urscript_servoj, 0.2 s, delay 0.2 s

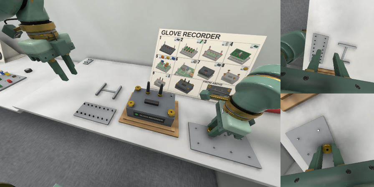R joints 135 48 -115 126 -105 90 -34, 454 -193 845, 0 1 -100, 99 -17 0, 23. L joints 149 71 -103 114 164 -137 7, 449 352 992, 0 0 -100, 100 0 0, 32. Torso joints 150. Base. Camera 237 22 1183, 68 19 -70, 27 -96 0
servoj([2.3614, 0.8330, -2.0124, 2.2033, -1.8312, 1.5691, -0.5865]) # right
rq_move(201) # right
servoj([2.5977, 1.2315, -1.8029, 1.9876, 2.8640, -2.3836, 0.1204]) # left
rq_move(180) # left
set_torso([0.150])
set_base([0.000, 0.000, 0.0000])

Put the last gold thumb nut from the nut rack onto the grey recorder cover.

servoj([2.4519, 0.8141, -1.9590, 2.1646, -1.7501, 1.6690, -0.6827]) # right
rq_move(211) # right
set_base([0.000, 0.000, 0.0002])
